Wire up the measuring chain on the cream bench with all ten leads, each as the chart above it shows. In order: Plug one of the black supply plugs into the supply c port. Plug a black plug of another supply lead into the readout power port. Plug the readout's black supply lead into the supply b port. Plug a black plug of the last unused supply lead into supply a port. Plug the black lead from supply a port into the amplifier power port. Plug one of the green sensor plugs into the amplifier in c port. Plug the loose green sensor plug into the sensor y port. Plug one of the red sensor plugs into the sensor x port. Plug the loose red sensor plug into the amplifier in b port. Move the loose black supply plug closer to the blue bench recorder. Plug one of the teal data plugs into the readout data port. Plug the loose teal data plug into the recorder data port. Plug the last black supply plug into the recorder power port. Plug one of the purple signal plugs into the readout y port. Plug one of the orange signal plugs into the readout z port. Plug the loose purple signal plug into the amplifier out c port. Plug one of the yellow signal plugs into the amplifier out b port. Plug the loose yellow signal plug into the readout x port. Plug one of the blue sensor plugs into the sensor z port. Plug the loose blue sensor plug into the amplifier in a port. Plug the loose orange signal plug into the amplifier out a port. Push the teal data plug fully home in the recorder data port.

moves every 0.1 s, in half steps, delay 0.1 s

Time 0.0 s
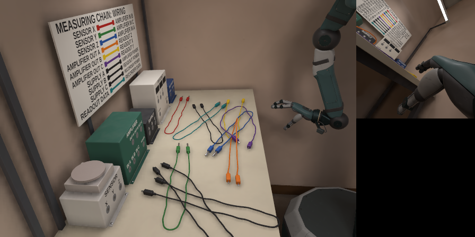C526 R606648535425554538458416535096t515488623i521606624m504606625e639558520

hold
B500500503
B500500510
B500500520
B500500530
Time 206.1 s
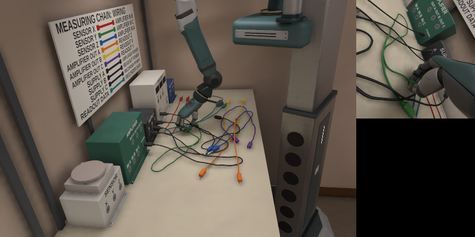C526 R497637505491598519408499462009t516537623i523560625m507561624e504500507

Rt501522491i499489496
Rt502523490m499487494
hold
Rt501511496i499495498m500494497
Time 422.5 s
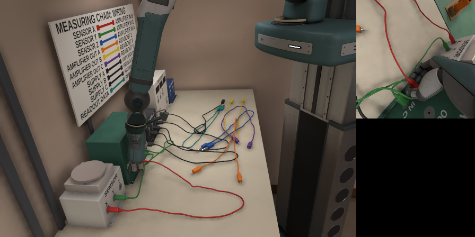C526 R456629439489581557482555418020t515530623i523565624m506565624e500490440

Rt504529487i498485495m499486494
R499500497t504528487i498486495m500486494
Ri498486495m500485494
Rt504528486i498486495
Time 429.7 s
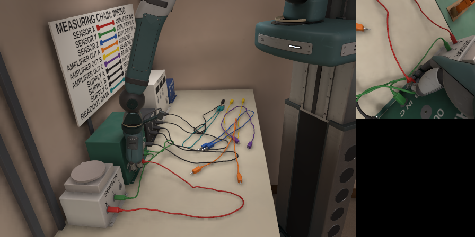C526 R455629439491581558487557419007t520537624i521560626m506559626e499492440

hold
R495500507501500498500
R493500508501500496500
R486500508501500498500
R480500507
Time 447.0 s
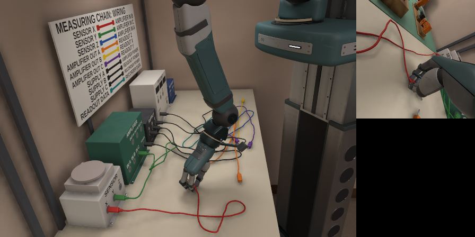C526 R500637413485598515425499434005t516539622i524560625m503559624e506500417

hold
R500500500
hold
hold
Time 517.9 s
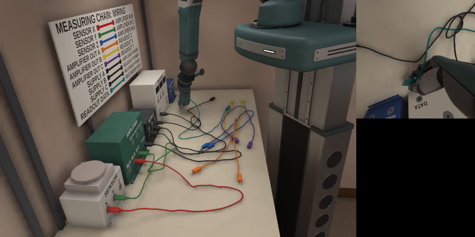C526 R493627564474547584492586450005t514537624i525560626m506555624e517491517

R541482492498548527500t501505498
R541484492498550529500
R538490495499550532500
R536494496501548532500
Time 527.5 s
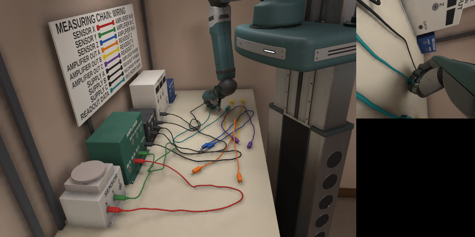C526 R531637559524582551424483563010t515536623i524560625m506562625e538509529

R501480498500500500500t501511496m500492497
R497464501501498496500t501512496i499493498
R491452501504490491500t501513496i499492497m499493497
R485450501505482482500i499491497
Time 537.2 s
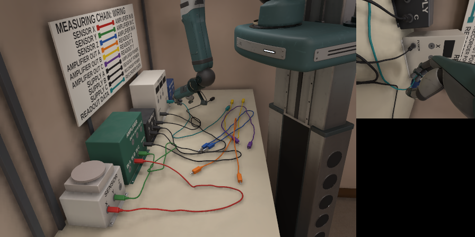C526 R496622543510577564403493523028t515525624i524568625m506568625e513494515

R499502497487518523500
R499502497493510512500
hold
hold
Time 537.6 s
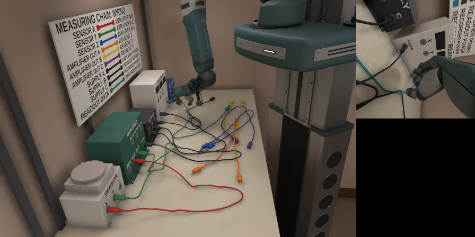C526 R495623542506583556408483535028t515525624i524568625m506568625e513495515

hold
B496500500
B484500500
B469500500
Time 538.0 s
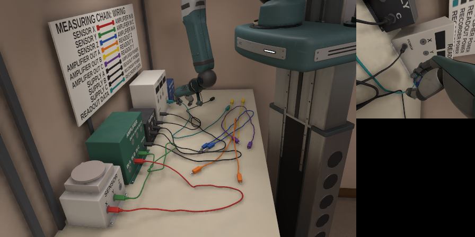C526 R497623543506582556408483535028t515525624i524568625m506568625e516495516

B456500500
B450500500
B449500500
B455500499
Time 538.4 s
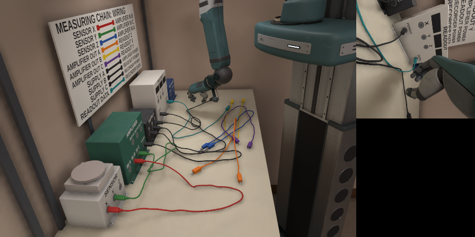C526 R517623550505583556408482535028t515525624i524568625m506568625e535495523

B466500499
B482500500
hold
hold
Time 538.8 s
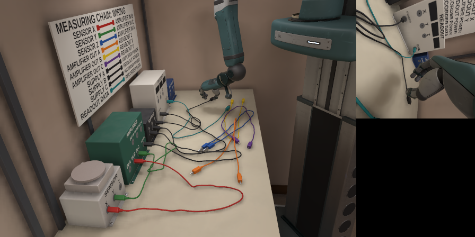C526 R526623554505583556408482535028t515525624i524568625m506568625e544495527

hold
hold
hold
hold
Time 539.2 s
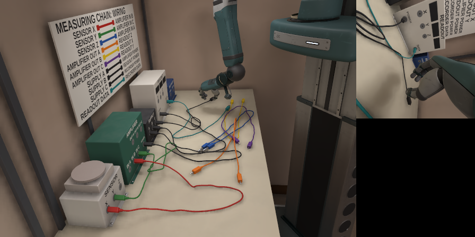C526 R526623554505583556408482535028t515525624i524568625m506568625e544495527

hold
hold
R506500500t500501500i500499500m500499500
R529498498500506500500t500503500i500498500m500498500
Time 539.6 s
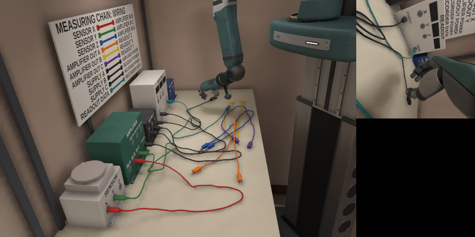C526 R526623554506582556408482535028t515525624i524568625m506568625e544495527

R555498495500510500500t501510498i499495499m500495498
R570508497500514500500t500503499i500498499m500498499
R572520497500516500500t500498500i500501500m500501500
R552530498500512500500m500502501
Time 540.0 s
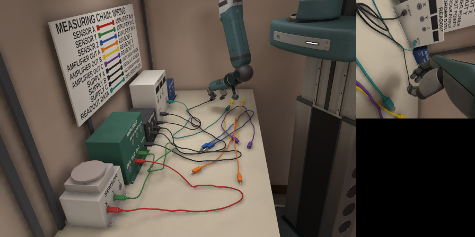C526 R540625553511583555412482544020t515530623i524565625m506565624e550498532

R530532499t500497501
R513520501501502498500
hold
hold
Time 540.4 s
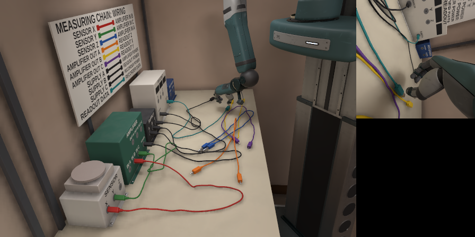C526 R544629553513582555413483546025t515527624i524566625m506567625e552503533

hold
R488512474500494500500
R476524450499488502500
R482528463
R492526486
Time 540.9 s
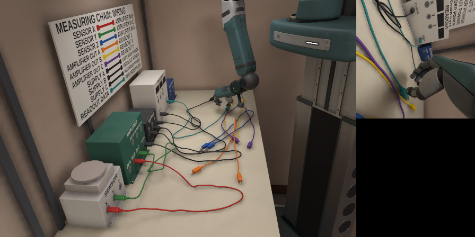C526 R541633546510583556411482541025t515527624i524566625m506567625e548509530

R498522499
R497516501
R494508504
R492502505500498500500
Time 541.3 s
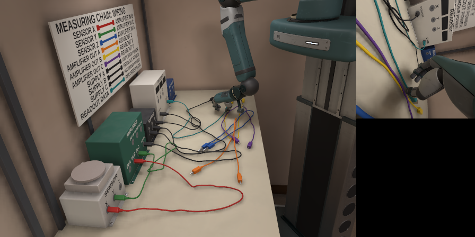C526 R540637546509583556411482541025t514527624i524566625m506567625e548512530

R489502511
R489502513
R487500512
R489500511t502500500
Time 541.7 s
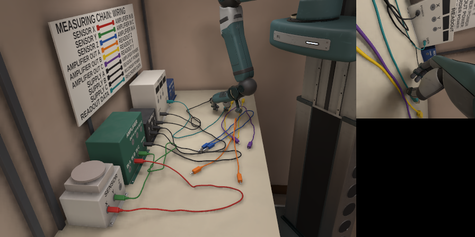C526 R538637548509583556410482541025t514527624i524566625m506567625e548511530

R499500504500500500500
R508500497
R508500495
R503500497500500500500t502499501
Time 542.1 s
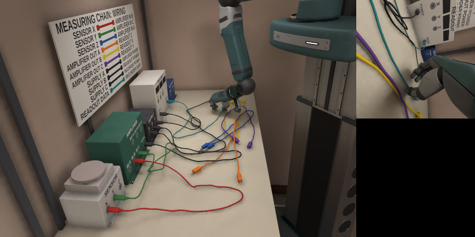C526 R538637549509583556410483541024t515528624i524566625m506567625e548511530

hold
hold
R503502508500502500500
R508504514500504500500
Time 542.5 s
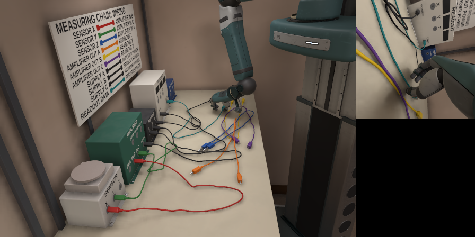C526 R539637549509583556410483541024t515528625i524566625m506567625e548511530

R512504519500506500500t501498500
R513506522500506500500
R511506521500506500500t501496500
R508506518
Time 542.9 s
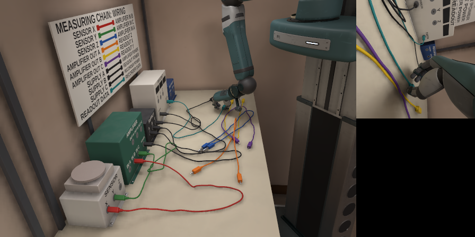C526 R542637553512583555412483545022t515530624i524566625m506567625e552510532

R505506510500502500500t502495501
Rt501500501i500496500m500495500
Rt501501501
Rt501501501i500495500m500495500
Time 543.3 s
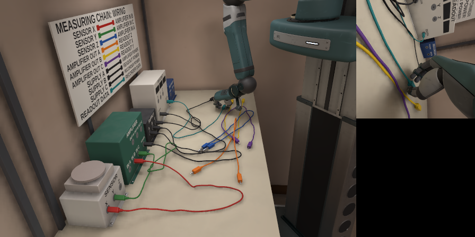C526 R543637554513583555413483546017t514531624i524564625m506563625e552510533

Rt501502501i500495500m500495500
R497504501t501503500i500495500m500495500
Rt501504500i500494500m500496500
Rt502505499i500497499m500498499
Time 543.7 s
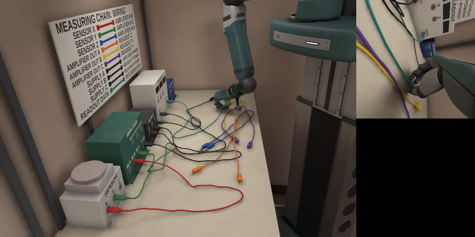C526 R542637555512583555413483546012t514532624i524560626m506559626e552510533

Rt502515495i499493497m499493496
Rt503524490i498488495m499488494
Rt503525489i498488495m499487493
Rt503524490i498487495
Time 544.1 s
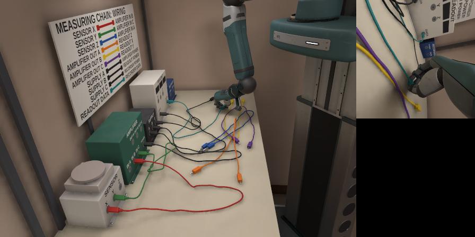C526 R542637555512582555413482546007t515536623i524559625m506557624e552511533

Rt502524490
hold
hold
R500486500
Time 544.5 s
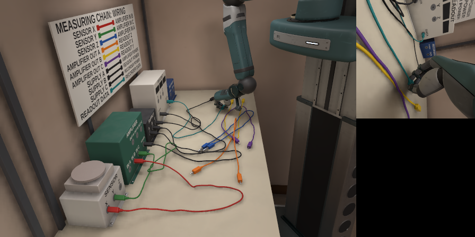C526 R542637555512582555413482546007t515536623i524559625m506557624e552511533

R499466504500498496500
R491446512504492491500t502521491i497488495m500489495
R483438517506484483500t501515495i498490497m500492497
R475440527513476473500
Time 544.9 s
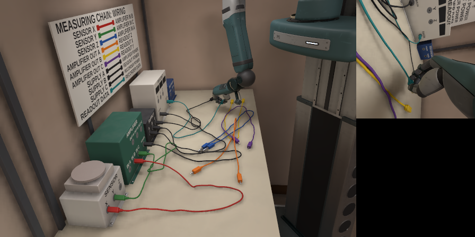C526 R540627557515580558409488540007t515536623i524559625m506557625e551499532

R469442535515468465500m499491496
R465446540517466461500t501517494i498490496
R463448542517464460500t501516494
R463456542517462460500t501519492i497489495m500491495
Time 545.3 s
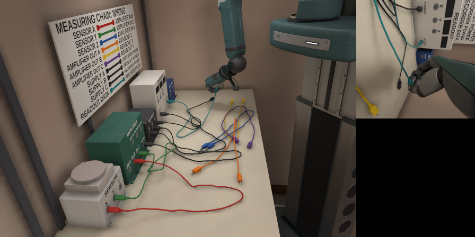C526 R533614566519567572402512515007t514536624i524559625m506557625e550485529

R463468542517462460500t502521491i497488495m500489494
R464482544519462460500t502524490i497487495m499488494
R464492544519462460500
R465498542519460460500t502523490
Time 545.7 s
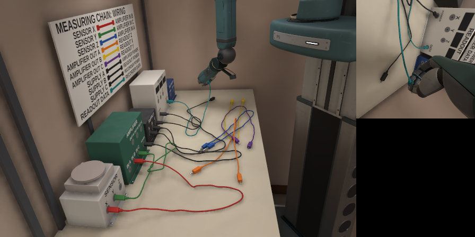C526 R525609576514550586409541491007t514537623i523559625m506557625e549480527

R465502542519460460500i498486494
R464502544519460462500
R464504544517460461500
R466510545517460461500
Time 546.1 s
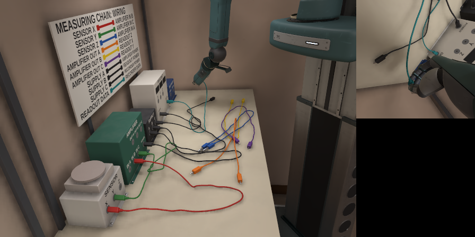C526 R517609586499535594431568474006t514537623i523559625m505557625e548483527

R466516545519460462500
R465522547518460464500
R465530547518458464500
R465536547516458463500
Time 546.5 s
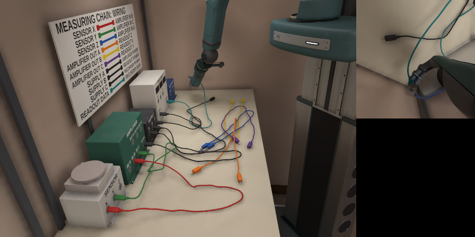C526 R508613597478525594463587468006t514537623i523559625m505557625e547492528

R466538545515460465500
R466540538513466471500
R465542530510472478500t502522491m500487493
R464542521507482488500
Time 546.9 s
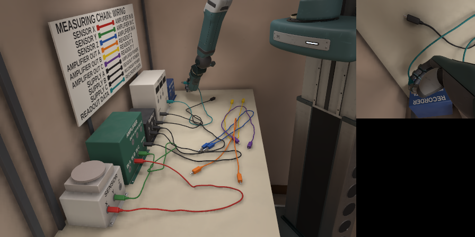C526 R500622605459523588492595471006t514537623i523559625m506557625e546506529

R468542511502490494500
R474536505501494498500
R480526503
R487514501500498500500t501519493i498487496m499488494
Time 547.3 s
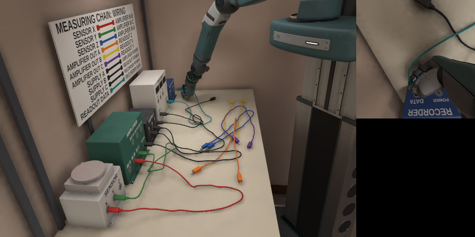C526 R494630607455523586496596473006t514537623i523559625m506557625e546518527

R496506499t500514495i499490496m499491495
hold
Rm500491495
Ri498491497
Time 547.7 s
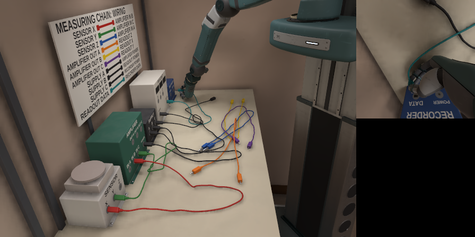C526 R493631607454523586496596472007t513536623i524558625m506557625e546519527

R492496499494500498500
R484490498488500493500
R482492497488500493500
R485496501t501516494i498490496m499490495
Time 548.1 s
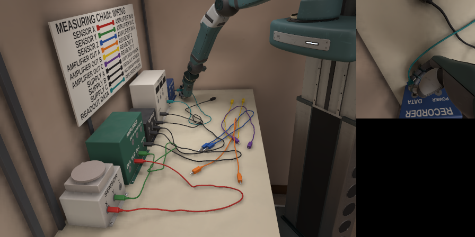C526 R491630607455530584500594466007t513536623i523559625m506557625e545518526

R489500502t501515495i499491497
R490500503
R490500503t502517494i498489496m499489495
R488498504t502520492i497488495m499488494
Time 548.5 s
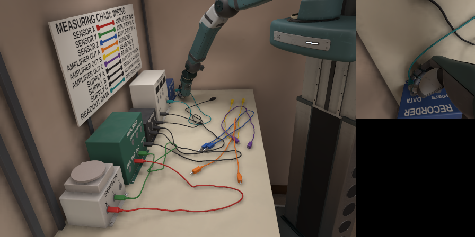C526 R489630607455531584500594465007t514536623i524559625m506557625e544519526

R488498504502498501500t502523491i497486495m499487493
Rt501522491m500487493
Ri498486494
hold
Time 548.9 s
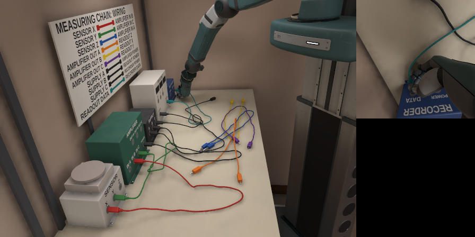C526 R489630607455531584500594465006t515537623i524559625m506557625e544520526

hold
hold
R494498504
R496498505
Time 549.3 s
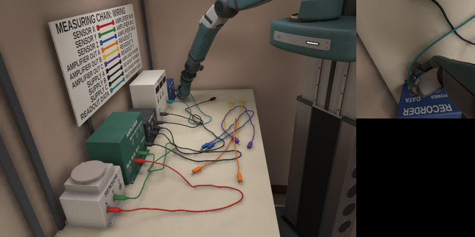C526 R489630607455531584500594466006t515537623i525559625m507557625e544520526

R497498503496502499500
R495496502490506498500
R493494502488506498500
R493494502491504496500t499521491
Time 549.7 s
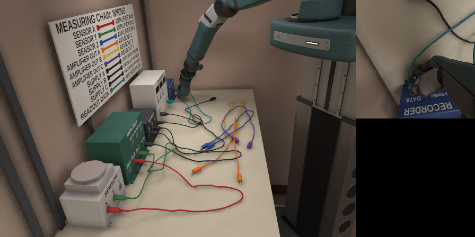C526 R489630606458536583500592460006t515537623i525559625m507558625e544519526

R495498502500500500500
R496504505509494504500
R498506506518492505500
R498506506519490505500
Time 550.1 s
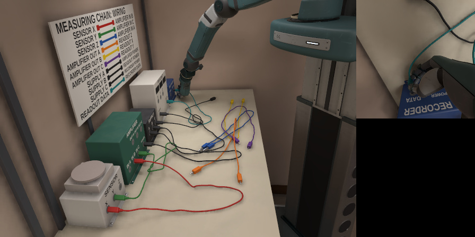C526 R489630607455532584500594465006t515537623i525559625m507558625e544520526

R498506506519490505500
R496504505516492504500
R494500504504498501500
R492496503494504500500
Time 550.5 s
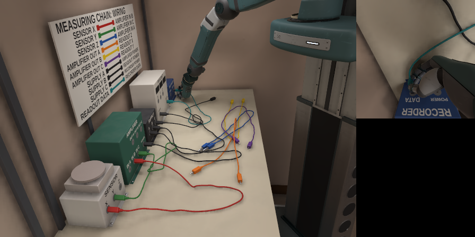C526 R489631607451523584499596473006t515537623i525559625m507558625e545521526

R490494503488506498500
R490494503489504496500
R490496503493502497500t499520492m498486492
hold
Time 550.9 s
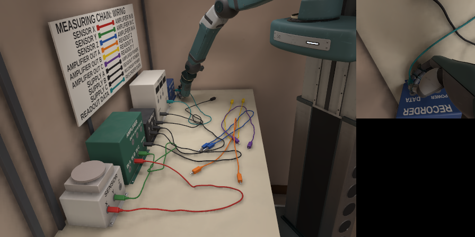C526 R489630607455531584500594466006t515537623i525559625m506557625e544520526

hold
R502498501
R513498499502502501500m501485491
R523502496
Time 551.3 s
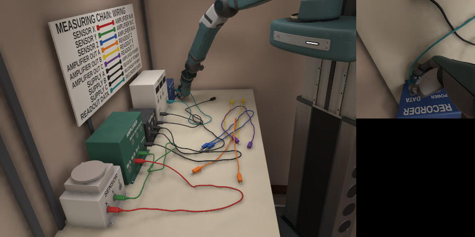C526 R490630607455530584500594466003t511538623i524558625m506555624e544518526

R524500494500502500500t503514495i497489496m500493497
R515498495t507508498m499501502
R505500498i497488496m499500501
Rt508510498i497487496m500498500
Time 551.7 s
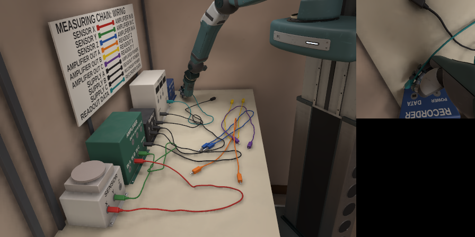C526 R493630606456530585499594466000t508540622i524558625m506549622e545516527

Rt508504500i498491497m500502501
hold
Rt508503500i499493498m500503502
R500500500m500502501
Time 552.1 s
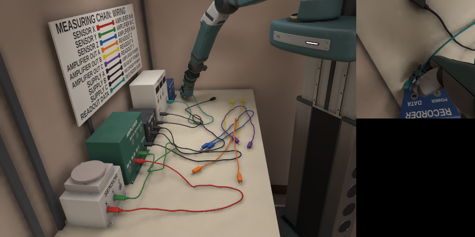C526 R493630606456530585499594466003t512537624i524558626m506551623e545516527

hold
Rt503505499i499493498
Rt502504499i499494498m500502501
R503496497496508505500t502504499i499495498
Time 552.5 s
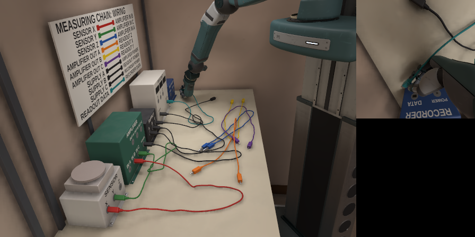C526 R493630606456530585499594466005t514536624i524558626m506552623e545516527

R510492491493518512500t502503499
R516488487490528520500
R521486484488536525500t502504499
R523484483488542532500t501507498i499495498m500499499
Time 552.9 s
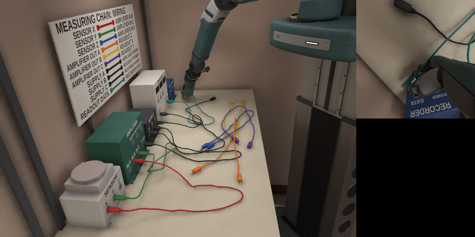C526 R497628603470531590479590462002t515537624i523555624m506554624e545511528

R524486481487544534500t501509497i499497499m500497499
R522488483488544536500t499498501i501503501m500502501
R514494486492530527500t500499501i500503501m500501501
R507500494496512511500t500506498i500499500m500498499
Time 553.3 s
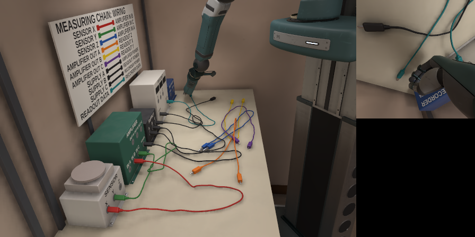C526 R502625600489534593447578466000t515540624i523555625m506554625e545505528

Rt500498501i500500501m500502501
hold
hold
R499500502496510509500t500487500i500511500m500512500
